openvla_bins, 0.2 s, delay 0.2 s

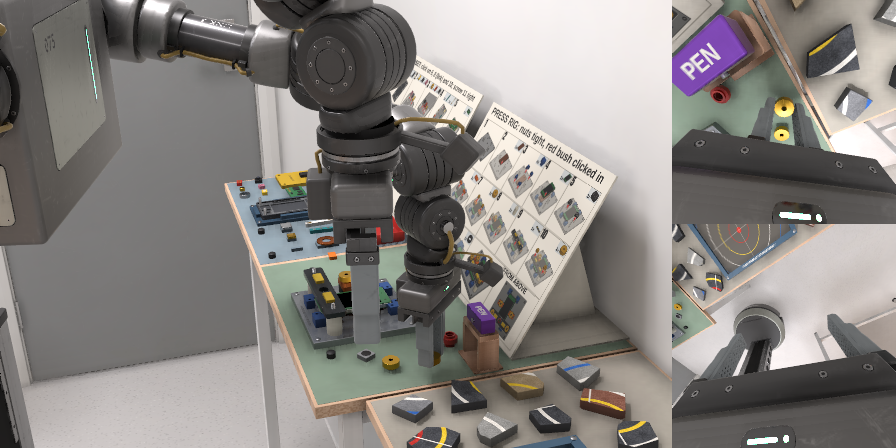R 26 61 777, 5 92 39, -2 39 -92, 110. L 134 181 1265, 5 92 39, -50 36 -79, 25. Base. Camera 699, -5 -92 -39

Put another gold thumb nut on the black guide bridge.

128 128 128 128 128 128 255 110 112 149 125 102 117 1 128 128 128
